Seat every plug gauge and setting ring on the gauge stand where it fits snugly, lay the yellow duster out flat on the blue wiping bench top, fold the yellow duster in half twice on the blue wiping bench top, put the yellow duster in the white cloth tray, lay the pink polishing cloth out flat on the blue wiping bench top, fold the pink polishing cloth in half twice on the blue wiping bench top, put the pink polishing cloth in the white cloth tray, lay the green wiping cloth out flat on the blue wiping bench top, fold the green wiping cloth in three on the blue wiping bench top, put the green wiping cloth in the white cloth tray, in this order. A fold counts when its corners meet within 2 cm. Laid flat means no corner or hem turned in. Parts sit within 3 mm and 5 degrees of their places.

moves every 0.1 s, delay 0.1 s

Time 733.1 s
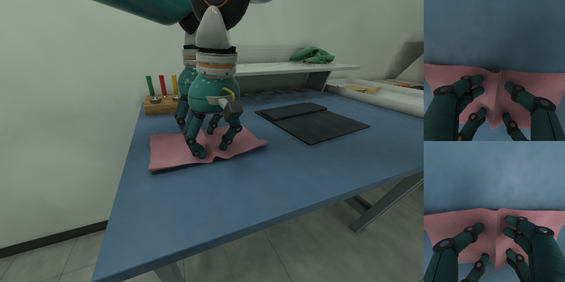C535 R500545313496600505406498465032t500474646i512525647m488522647e566453290 L493545330499600494594503535033t500526645i512474646m488476646e434470291 E500534

Rt500505500i500495500m500494500 Lt500495500i500504500m500505500
Rt500505500i500495500m500494500 Lt500495500i500504500m500505500
Rt500505500i500495500m500494500 Lt500495500i500504500m500505500
Rt500505500i500495500m500494499 Lt500495500i500504500m500505500
Rt500505500i500495500m500494499 Lt500495500i500504500m500505500
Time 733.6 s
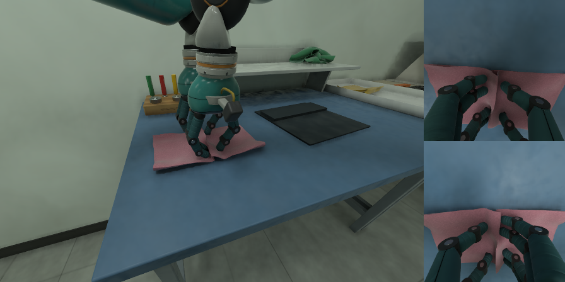C535 R500545312496600505406498465016t500482645i512517646m488513647e566453290 L493545330500600494594503535018t500518645i512481646m488483647e434470291 E500534

Rt500505500i500495500m500494500 Lt500495500m500505500
Rt500505500i500496500m500495500 Lt500495500i500503501m500505500
Rt500505500i500495500m500494500 Lt500495500i500503501m500505500
Rt500501500i500495500m500493499 Lt500495500i500504501m500505500
Ri500495500m500492499 Lt500495500i500505500m500505500
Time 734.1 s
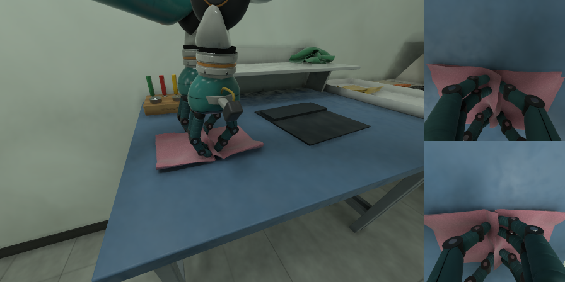C535 R500545312496600505406498465008t500485646i512511647m488510648e566453290 L493545330499600494594503535006t500511646i512485647m488489647e434470291 E500534

Ri500495500m500496499 Lt500495500i500505500m500506500
Ri500494499 Lt500494500i500505500m500507500
Rt500501499i500494499 Lt500499499i500506500m500505499
Ri500494499m500497498 Li500507499m500503498
Ri500495500 Li500508499
